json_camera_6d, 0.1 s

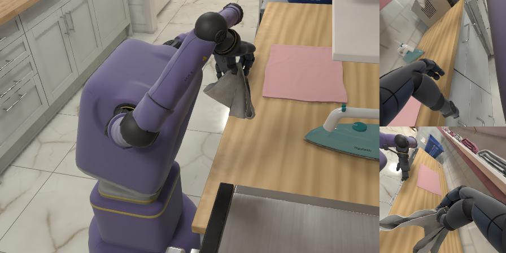R 129 -139 1023, 17 74 65, 67 -57 48, 0, tips 17 35 103, 26 49 105, 7 49 105. L 135 -163 1494, 15 75 65, -47 -52 71, 75, tips 17 5 106, 26 -86 107, 7 -86 107. Camera 1730, -6 -79 -61
{"right": {"position": [0.129, -0.139, 1.023], "rotation": [-0.722, -0.353, 0.595, 0.671, -0.566, 0.478], "gripper": 0.000, "thumb": [0.017, 0.035, 0.103], "index": [0.026, 0.049, 0.105], "middle": [0.007, 0.049, 0.105]}, "left": {"position": [0.135, -0.163, 1.494], "rotation": [-0.872, 0.408, -0.270, -0.465, -0.523, 0.714], "gripper": 0.075, "thumb": [0.017, 0.005, 0.106], "index": [0.026, -0.086, 0.107], "middle": [0.007, -0.086, 0.107]}}

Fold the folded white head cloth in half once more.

{"right": {"position": [0.124, -0.137, 1.002], "rotation": [-0.612, -0.413, 0.675, 0.761, -0.541, 0.358], "gripper": 0.000, "thumb": [0.019, 0.043, 0.100], "index": [0.026, 0.042, 0.102], "middle": [0.007, 0.046, 0.104]}, "left": {"position": [0.135, -0.163, 1.494], "rotation": [-0.872, 0.408, -0.270, -0.466, -0.523, 0.714], "gripper": 0.075, "thumb": [0.017, 0.005, 0.106], "index": [0.026, -0.085, 0.106], "middle": [0.007, -0.085, 0.107]}}
